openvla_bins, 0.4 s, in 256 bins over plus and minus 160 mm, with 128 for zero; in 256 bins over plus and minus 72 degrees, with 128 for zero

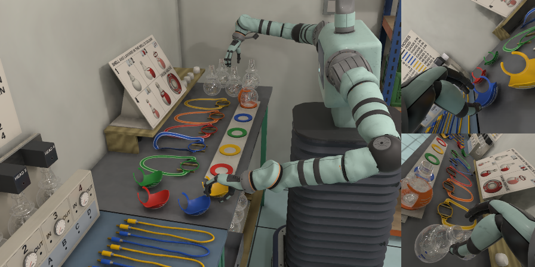R 166 -355 1983, 5 88 46, -72 35 -60, 58, tips 13 4 104, 20 74 105, 6 75 105. L 44 188 1187, -44 72 54, 85 52 0, 28, tips 12 -19 104, 20 -59 105, 5 -60 105. Base. Camera 1596, -5 -88 -47

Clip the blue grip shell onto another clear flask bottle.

129 136 131 128 128 128 184 128 128 128 128 128 128 128 128 128 126 134 132 128 129 128 89 128 128 128 128 128 128 128 128 128 128 128 128
